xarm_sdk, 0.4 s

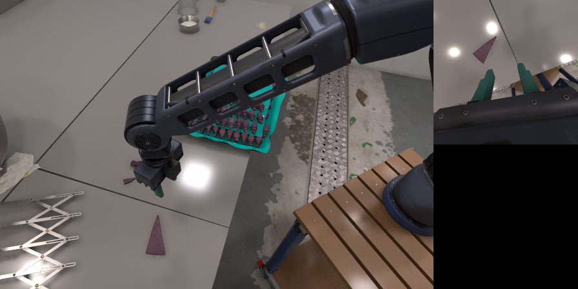R 464 627 1050, 0 0 -100, 54 -84 0, 44. Camera 128 677 1630, 53 -30 -79, -47 -88 2
arm.set_servo_cartesian([464.2, 627.4, 1049.6, -180.0, 0.1, 32.6])
arm.set_gripper_position(340)

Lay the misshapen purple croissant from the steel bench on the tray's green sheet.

arm.set_servo_cartesian([566.3, 646.2, 996.6, -180.0, -0.2, 47.1])
